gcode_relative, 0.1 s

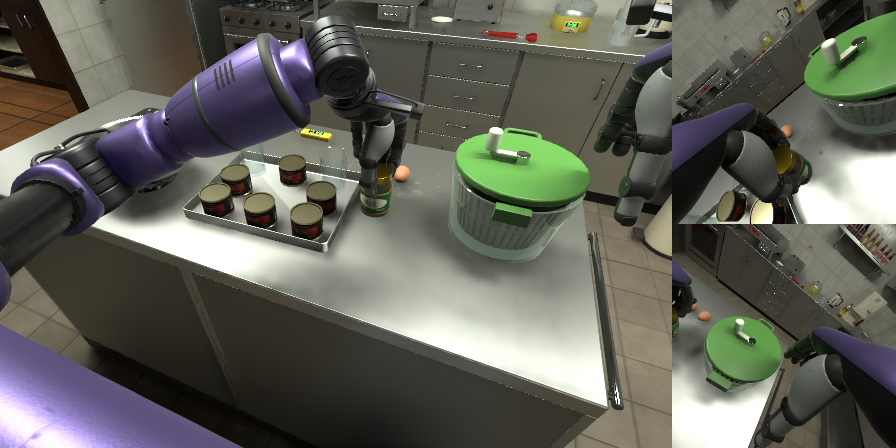R 749 -181 248, 0 0 -100, 100 0 0, 168, tips 26 -18 216, 37 182 218, 7 183 219, -22 184 213, -49 181 180. L 813 215 93, 0 0 -100, -100 9 0, 62, tips 26 -37 217, 37 -126 219, 7 -126 218, -22 -124 213, -48 -127 191. Camera 137 33 569, 69 29 -66, 39 -92 -1

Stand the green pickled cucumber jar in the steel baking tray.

T2 G91 G1 X0.1 Y0.0 Z8.1 A0.0 B0.0 C0.0 S47.3
T2 M100 (thumb) 0.7 -2.4 0.1
T2 M100 (index) 0.3 5.5 0.0
T2 M100 (middle) -0.1 5.6 0.4
T2 M100 (ring) 0.0 4.1 0.0
T2 M100 (little) 0.1 3.4 0.1
